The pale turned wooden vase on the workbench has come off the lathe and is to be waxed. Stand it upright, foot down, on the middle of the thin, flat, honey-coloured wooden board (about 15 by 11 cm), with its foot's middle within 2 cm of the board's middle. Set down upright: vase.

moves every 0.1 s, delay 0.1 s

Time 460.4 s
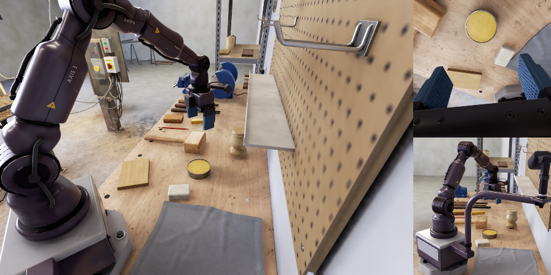C532 R491579402500600500554500416094e447497352

hold
R504501504501502499500
R511503510501504496500
R519505517502507493500
R525505522503509491500
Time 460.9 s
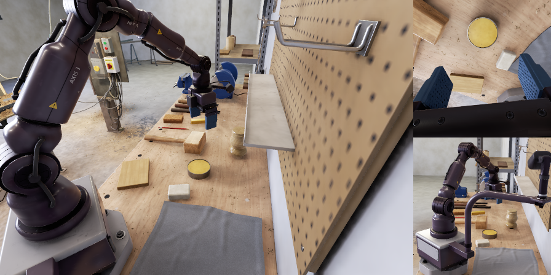C532 R494580405504600501550499414094e448498354

R529505526504511490500
R532505530505513489500
R535505531505513488500
R536507530505513488500
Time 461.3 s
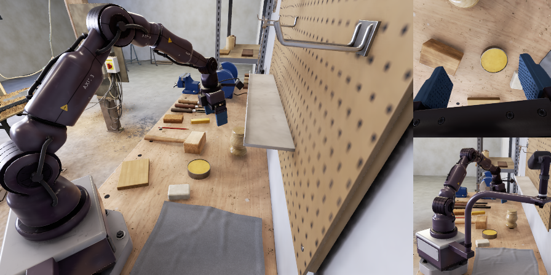C532 R507582417519598505534498406094e451506362

R533509526504512488500
R529511522504511490500
R523512517503509492500
R517511511502506493500
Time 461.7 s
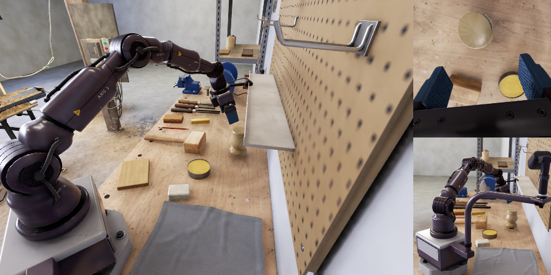C532 R522587429536593506516500401094e455522373

R510507507502504496500
R504503503
hold
hold
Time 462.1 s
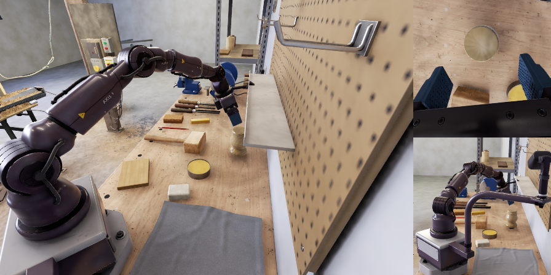C532 R524589430540592506512501401094e456525375

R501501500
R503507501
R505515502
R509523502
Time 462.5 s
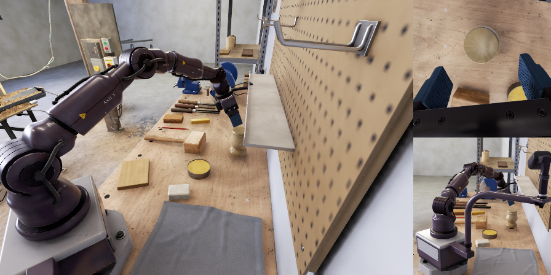C532 R525591431540592506512501401094e457526375

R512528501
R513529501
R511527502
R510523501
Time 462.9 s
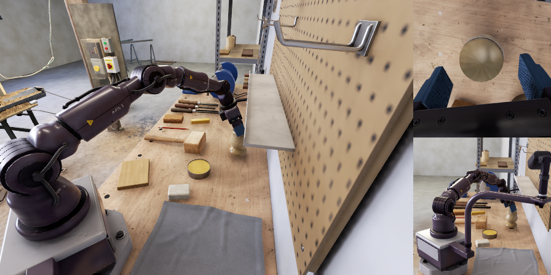C532 R530603431540592506512501401094e461536377

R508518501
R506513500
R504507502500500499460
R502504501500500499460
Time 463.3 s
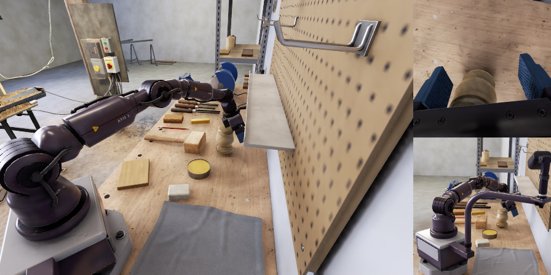C532 R533610432540592506512501401094e464545377

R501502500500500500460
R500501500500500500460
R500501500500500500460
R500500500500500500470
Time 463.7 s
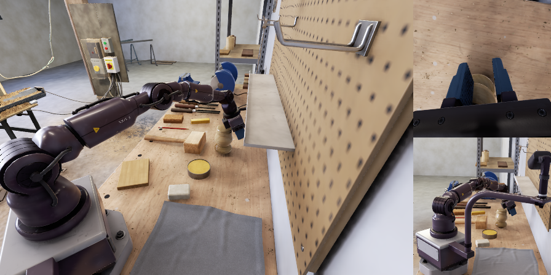C532 R533611432540591506512501401019e464547377

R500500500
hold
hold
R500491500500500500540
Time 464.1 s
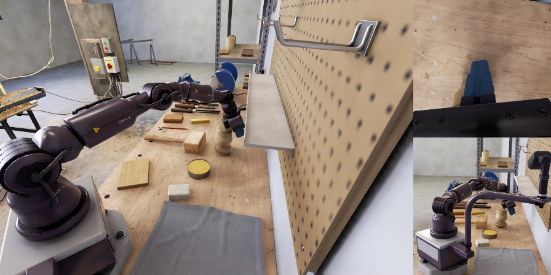C532 R533611432540591506512501401000e464547377

R499482500500499500540
R495474501500498502540
R489472503499498505540
R481475506498497509540
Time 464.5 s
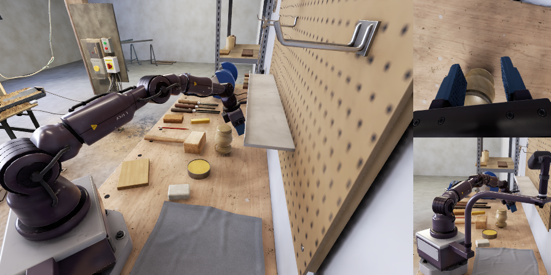C532 R532602432538592506514501401060e464542377

R474482509498495511523
R470497509498495510500
R471510508498496509500
R479520505499497506500
